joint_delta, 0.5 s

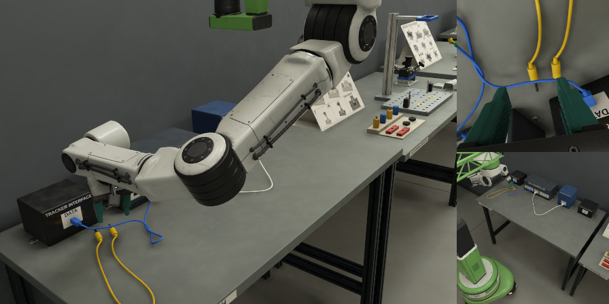R joints -87 61 92 85 -69 -68 24, 786 264 84, 32 -12 -94, 37 93 0, 55. Torso joints 526. Base. Camera -76 805 629, 61 -70 -38, -76 -64 -5

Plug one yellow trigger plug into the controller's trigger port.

R505467511460521529522470 B500500500
